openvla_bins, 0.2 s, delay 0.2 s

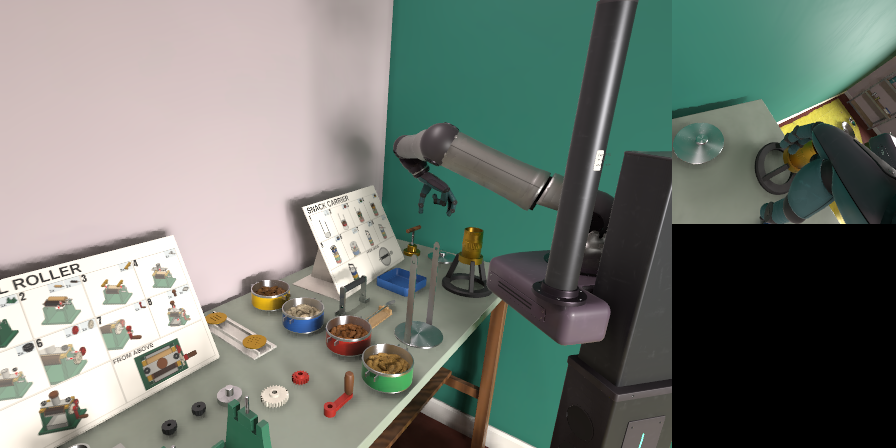R 332 -45 1381, -3 96 29, 98 7 -16, 75, tips 15 2 125, 24 92 126, 6 92 125, -10 40 66, -21 40 59. Base. Camera 582, 2 -95 -30

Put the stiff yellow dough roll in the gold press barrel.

128 128 128 128 128 128 201 128 128 128 128 128 128 128 128 128 128 128 128 128 128 128 146 125 144
